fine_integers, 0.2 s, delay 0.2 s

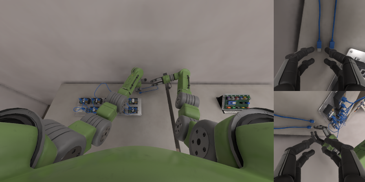R 575 -149 156, 3 87 -48, -64 39 66, 27, tips 19 -21 147, 18 21 147, -18 22 147, -18 -22 147. L 584 -4 46, 5 0 -100, -97 -24 -5, 27, tips 18 21 147, 18 -21 147, -18 -21 147, -18 21 147. Base. Head 0 60. Camera 101 -2 840, 49 0 -87, 0 -100 0
57535,-14881,15598,-8058,22887,13336,2679,1858,-2129,14672,1842,2149,14660,-1842,2151,14655,-1842,-2155,14661,58415,-423,4577,-24505,19099,-650,2672,1798,2131,14702,1842,-2141,14686,-1842,-2131,14654,-1842,2141,14671,0,0,0,-11,10520

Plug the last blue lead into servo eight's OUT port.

57570,-14893,15581,-8055,22890,13338,2692,1857,-2153,14678,1842,2111,14705,-1842,2123,14702,-1842,-2127,14707,58467,-194,2093,-24461,18909,-268,2636,1800,2146,14706,1842,-2102,14695,-1842,-2190,14621,-1842,2165,14678,14,-10,-1,-32,10525
